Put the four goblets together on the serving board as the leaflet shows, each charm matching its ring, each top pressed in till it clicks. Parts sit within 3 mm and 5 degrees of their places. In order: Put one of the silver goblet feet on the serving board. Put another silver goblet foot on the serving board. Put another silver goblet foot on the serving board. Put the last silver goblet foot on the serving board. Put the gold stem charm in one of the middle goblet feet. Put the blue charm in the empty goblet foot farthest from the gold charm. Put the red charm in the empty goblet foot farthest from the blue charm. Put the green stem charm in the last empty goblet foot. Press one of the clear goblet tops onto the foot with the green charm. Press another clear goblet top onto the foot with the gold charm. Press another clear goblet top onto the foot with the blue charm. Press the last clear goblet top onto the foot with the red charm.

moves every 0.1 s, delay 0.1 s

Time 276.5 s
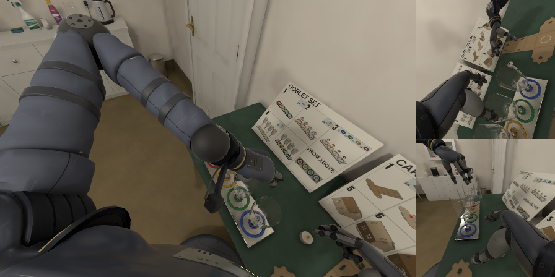C551 R583626257435576509492482598092t515493624i524601626m506600626r490540566l479539559e589593156 L533602300512597519401509515084t515502626i523403626m506402626r490460565l479461559e443530336 E520551

R535480498496504484500e508502505 L476501552490485497500
R535481497496504484500e510502507 L476502551490485497500
R534482497496504484500e511502507 L478503550489485497500
R534483498496504484500e515496505 L478503548489484497500
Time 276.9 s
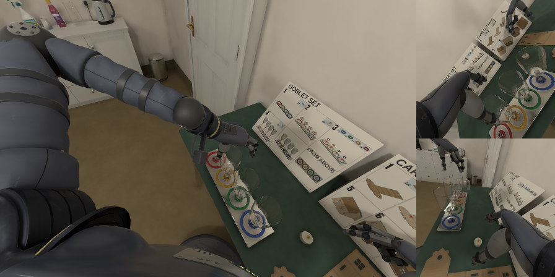C551 R600617256456590508495489599092t515493624i524601626m506600626r490540566l479539559e591595159 L522603322514599506402515491092t515507625i523400626m506400626r490460566l479461560e419532331 E520551

R534483498496504484500 L477503548490484497500e473509488
R536483499496504483500 L476504547490484497500e476512489
R537484499496504483500 L474505547489484497500e481510490
R537484498496503485500 L475504548489485497500
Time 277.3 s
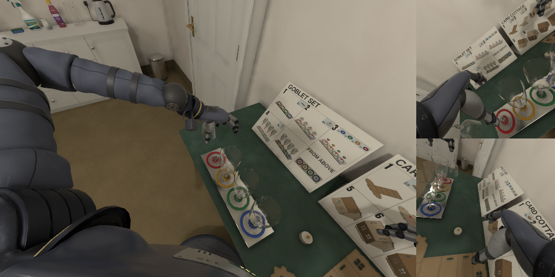C551 R616611255480598504500496600092t515493624i524601626m506600626r490540566l479539559e598592161 L512605343520598494408516464092t515507625i523400626m506400626r490460566l479461560e407535325 E520551

R536484497496503487500 L476505549490485497500
R528488498497503490500 L477505550490484497500
R519491499499502493500 L477504550489484497500
R509495499 L476504551490485497500
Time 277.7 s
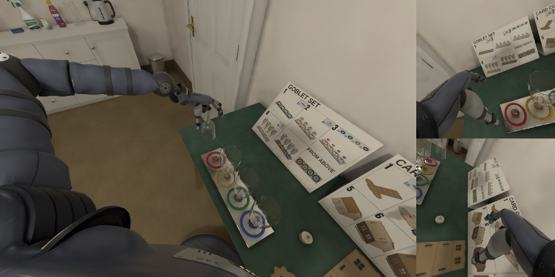C551 R631604254499600500504500600092t515493624i524601626m506600626r490540566l479539559e605587163 L500607367528594482422512439092t515507625i523400626m506400626r490460566l479461560e401542322 E520551

L476506551490485497500
R500500500 L477507550490486497500
L478508548491487497500e512511509
L480509544493488498500e514508509
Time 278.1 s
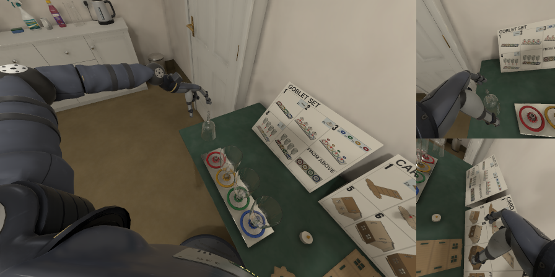C551 R632604254500600500504500600092t515493624i524601626m506600626r490540566l479539559e605587163 L490610388537589475437505423092t515507625i523400626m506400626r490460566l479461560e405549325 E520551

L483509538495490498500
L487510528496493499500
L492509518497495500500
L497507509499497500500
